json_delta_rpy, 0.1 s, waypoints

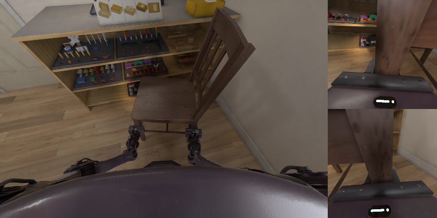R 504 -248 319, 95 -19 -24, -18 -98 8, 34. L 554 170 305, 97 -11 -22, -11 -99 0, 32. Base. Head -3 56. Camera 125 -4 1084, 56 -3 -83, -5 -100 0

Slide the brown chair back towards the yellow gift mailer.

{"right": {"position": {"x": -0.5, "y": 4.3, "z": -0.2}, "rotation": {"roll": -0.2, "pitch": 0.3, "yaw": 0.6}, "grip": 0.01}, "left": {"position": {"x": -2.9, "y": 7.1, "z": 0.9}, "rotation": {"roll": 0.2, "pitch": 0.0, "yaw": 0.3}, "grip": 0.00}, "base": {"forward": -0.2, "left": 0.1, "turn_left": 0.1}, "head": {"pan": 0.5, "tilt": 0.0}}
